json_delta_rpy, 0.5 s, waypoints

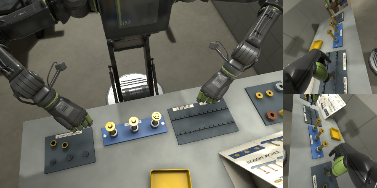R 429 -279 160, 0 0 -100, 65 76 0, 28, tips 15 16 124, 15 75 126, 6 44 74, -10 40 66, -22 40 59. L 420 203 123, 0 0 -100, -50 87 0, 19, tips 15 -23 124, 15 -71 125, 6 -43 74, -10 -40 65, -21 -39 60. Base. Camera 693 -129 786, -46 12 -88, 23 97 1

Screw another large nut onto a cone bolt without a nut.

{"right": {"position": {"x": 31.5, "y": -113.2, "z": -84.9}, "rotation": {"roll": -0.2, "pitch": 0.0, "yaw": -1.5}, "grip": 0.26, "thumb": {"thumb_x": 0.0, "thumb_y": 2.5, "thumb_z": 0.1}, "index": {"index_x": -0.7, "index_y": -1.2, "index_z": -0.2}, "middle": {"middle_x": 0.0, "middle_y": 0.0, "middle_z": 0.5}, "ring": {"ring_x": 0.0, "ring_y": 1.0, "ring_z": 0.0}, "little": {"little_x": 1.0, "little_y": 0.0, "little_z": 0.0}}, "left": {"position": {"x": 0.3, "y": -0.5, "z": 0.0}, "grip": 0.20, "thumb": {"thumb_x": 0.1, "thumb_y": 0.1, "thumb_z": 0.0}, "index": {"index_x": -0.5, "index_y": -0.2, "index_z": -0.1}, "middle": {"middle_x": -0.1, "middle_y": -0.2, "middle_z": 0.3}, "ring": {"ring_x": 0.0, "ring_y": 0.1, "ring_z": -0.2}, "little": {"little_x": 0.3, "little_y": 0.0, "little_z": 0.1}}}
